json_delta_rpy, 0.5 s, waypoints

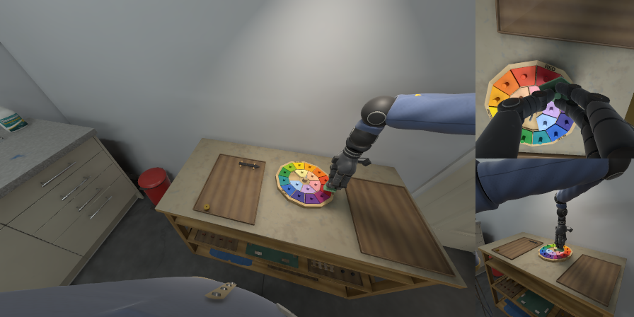R 701 -227 115, -1 0 -100, -99 -14 1, 0, tips 0 -11 176, 15 10 178, -15 10 178. Base. Camera 134 22 709, 66 25 -70, 35 -94 -1

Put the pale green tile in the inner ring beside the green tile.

{"arm": {"position": {"x": 51.5, "y": 137.7, "z": -13.8}, "rotation": {"roll": 0.7, "pitch": -0.4, "yaw": 13.8}, "thumb": {"thumb_x": 0.0, "thumb_y": 3.5, "thumb_z": -1.4}, "index": {"index_x": 0.0, "index_y": -2.4, "index_z": -1.5}, "middle": {"middle_x": 0.0, "middle_y": -1.7, "middle_z": -0.4}}}
